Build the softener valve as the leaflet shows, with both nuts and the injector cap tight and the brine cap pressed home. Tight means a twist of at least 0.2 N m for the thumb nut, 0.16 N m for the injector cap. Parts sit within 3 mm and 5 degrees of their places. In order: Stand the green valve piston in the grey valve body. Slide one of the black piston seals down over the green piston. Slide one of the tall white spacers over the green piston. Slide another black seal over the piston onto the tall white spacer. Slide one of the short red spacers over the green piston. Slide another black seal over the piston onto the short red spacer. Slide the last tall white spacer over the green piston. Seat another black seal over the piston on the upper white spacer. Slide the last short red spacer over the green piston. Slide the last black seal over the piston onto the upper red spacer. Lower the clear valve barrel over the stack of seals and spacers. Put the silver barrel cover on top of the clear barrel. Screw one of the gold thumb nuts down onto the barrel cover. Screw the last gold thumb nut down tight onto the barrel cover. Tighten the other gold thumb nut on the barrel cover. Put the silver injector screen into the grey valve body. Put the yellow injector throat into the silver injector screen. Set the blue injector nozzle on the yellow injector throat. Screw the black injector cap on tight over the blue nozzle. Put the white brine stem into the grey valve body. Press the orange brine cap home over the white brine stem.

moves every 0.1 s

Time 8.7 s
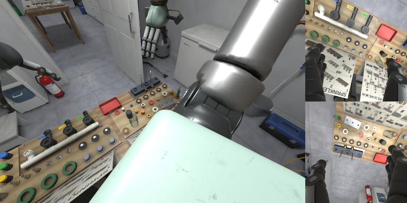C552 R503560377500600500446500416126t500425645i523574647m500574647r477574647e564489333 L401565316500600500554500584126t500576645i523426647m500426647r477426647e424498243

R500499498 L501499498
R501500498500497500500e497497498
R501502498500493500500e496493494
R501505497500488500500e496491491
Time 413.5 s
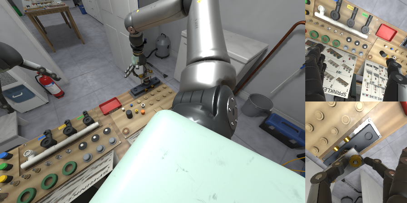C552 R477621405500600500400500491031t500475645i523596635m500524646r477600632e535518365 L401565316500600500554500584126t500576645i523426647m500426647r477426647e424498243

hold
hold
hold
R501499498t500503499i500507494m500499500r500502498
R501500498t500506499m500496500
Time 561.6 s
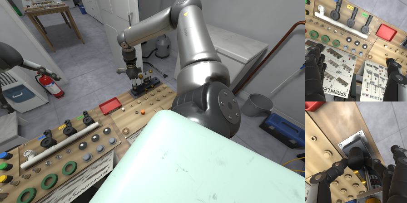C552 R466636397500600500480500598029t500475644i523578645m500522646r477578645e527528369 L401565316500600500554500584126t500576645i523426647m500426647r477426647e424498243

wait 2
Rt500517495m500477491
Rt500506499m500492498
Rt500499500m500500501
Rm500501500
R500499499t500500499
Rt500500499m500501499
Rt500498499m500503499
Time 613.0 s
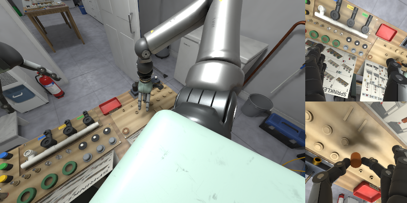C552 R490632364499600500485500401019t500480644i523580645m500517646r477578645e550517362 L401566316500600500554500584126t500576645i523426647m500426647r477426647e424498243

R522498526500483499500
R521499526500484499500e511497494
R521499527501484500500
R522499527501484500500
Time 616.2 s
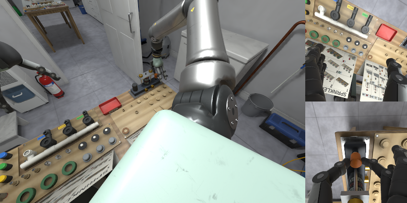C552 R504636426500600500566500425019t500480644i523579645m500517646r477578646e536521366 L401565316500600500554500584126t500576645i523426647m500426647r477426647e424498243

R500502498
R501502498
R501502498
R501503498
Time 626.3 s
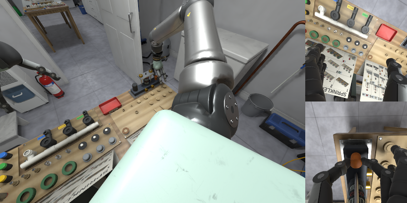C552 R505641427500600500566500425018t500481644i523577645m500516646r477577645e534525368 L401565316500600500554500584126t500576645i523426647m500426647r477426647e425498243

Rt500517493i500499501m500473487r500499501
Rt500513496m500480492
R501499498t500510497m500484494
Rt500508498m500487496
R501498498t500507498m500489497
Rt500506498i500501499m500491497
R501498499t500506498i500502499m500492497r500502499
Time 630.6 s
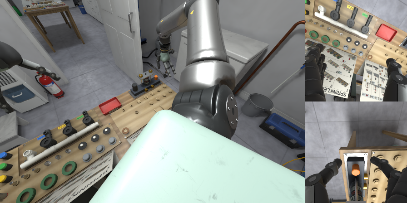C552 R518632436500600500566500425060t500460645i523602629m500538647r477601630e537523367 L401565316500600500554500584126t500576645i523426647m500426647r477426647e424498243

R521497515
R520497515
R516498511
R511499506
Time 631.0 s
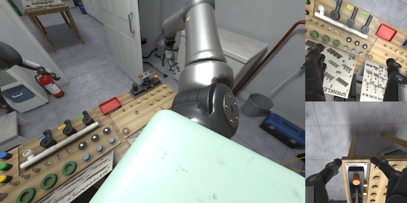C552 R526631443500600499566500425060t500460645i523602629m500538647r477601630e536527368 L401565316500600500554500584126t500576645i523426647m500426647r477426647e424498243

R505498502
hold
R501498498
hold
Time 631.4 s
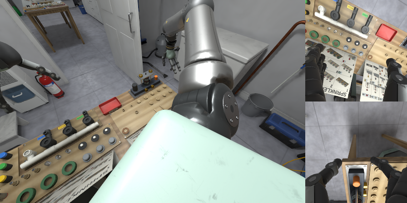C552 R528631444500600500566500425060t500460645i523602629m500538647r477601630e536528369 L401565316500600500554500584126t500576645i523426647m500426647r477426647e424498243

hold
hold
hold
hold
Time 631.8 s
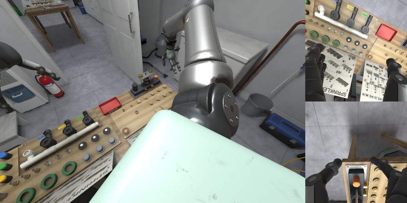C552 R528631444500600500566500425060t500460645i523602629m500538647r477601630e536528369 L401565316500600500554500584126t500576645i523426647m500426647r477426647e424498243

hold
hold
hold
hold
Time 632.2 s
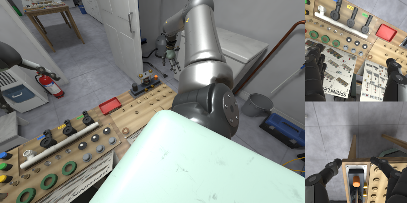C552 R528631444500600500566500425060t500460645i523602629m500538647r477601630e536528369 L401565316500600500554500584126t500576645i523426647m500426647r477426647e424498243

done
